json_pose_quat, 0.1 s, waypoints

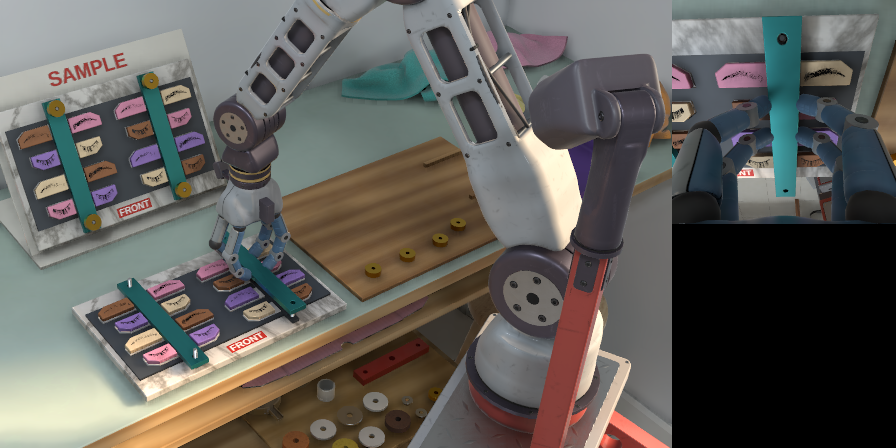R 748 -40 47, 0 0 -100, -42 -91 0, 21, tips 18 -18 145, 18 19 145, -18 19 146, -18 -19 145. Base. Camera 94 1056 1051, 34 -73 -59, -89 -46 5
{"arm": {"position": [0.748, -0.040, 0.047], "rotation": [0.000, -0.976, 0.218, 0.001], "gripper": 0.021, "thumb": [0.018, -0.018, 0.145], "index": [0.018, 0.019, 0.145], "middle": [-0.018, 0.019, 0.146], "ring": [-0.018, -0.019, 0.145]}, "base": [0.000, 0.000, 0.000]}

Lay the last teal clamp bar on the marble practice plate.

{"arm": {"position": [0.748, -0.040, 0.043], "rotation": [0.003, -0.978, 0.211, 0.002], "gripper": 0.007, "thumb": [0.018, 0.008, 0.132], "index": [0.018, -0.018, 0.125], "middle": [-0.018, -0.019, 0.124], "ring": [-0.018, 0.019, 0.124]}}
